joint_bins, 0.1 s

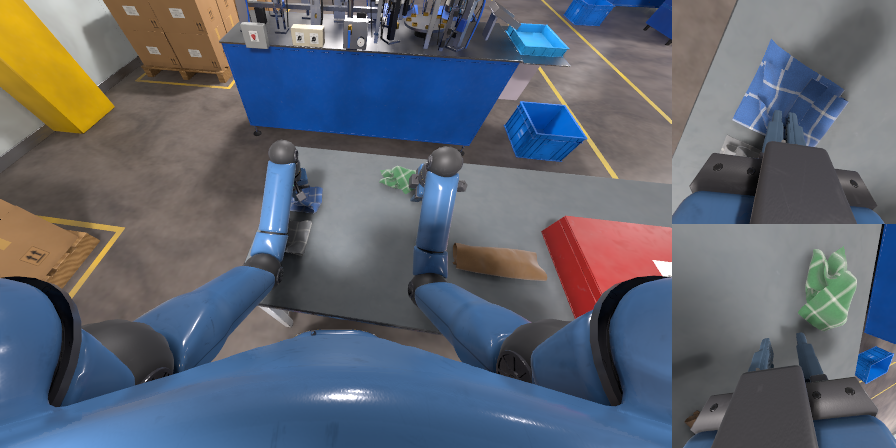R joints 6 23 110 0 -111 -89, 590 -272 893, 36 -4 -93, 92 -12 36, 35. L joints -8 30 89 0 -111 23, 618 137 843, 15 -2 -99, 25 -97 6, 8. Torso joints 570. Base. Head 0 58. Camera 99 0 1482, 53 0 -85, 0 -100 0

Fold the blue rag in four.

128 128 128 128 128 128 96 129 127 131 128 128 137 15 128 128 128 128 128 128
